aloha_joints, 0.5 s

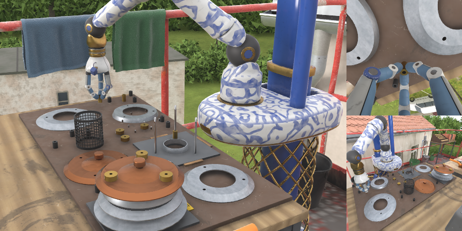R joints 20 43 -32 90 27 54 -1, 448 -338 863, 0 0 -100, 51 -86 0, 8, tips 0 -12 146, 10 5 146, -11 7 147. Torso joints 494. Base. Camera 955 1092 1361, -46 -81 -36, -87 50 0
[0.345, 0.756, -0.550, 1.571, 0.463, 0.948, -0.012, 0.06, 0.000, -0.012, 0.146, 0.010, 0.005, 0.146, -0.011, 0.007, 0.147, 0.494, 0.000, 0.000, 0.000]

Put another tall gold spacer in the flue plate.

[0.186, 0.623, -0.600, 1.775, 0.447, 0.884, 0.048, 0.00, 0.000, 0.000, 0.140, -0.004, -0.002, 0.137, 0.005, -0.003, 0.137, 0.495, 0.000, 0.000, 0.000]
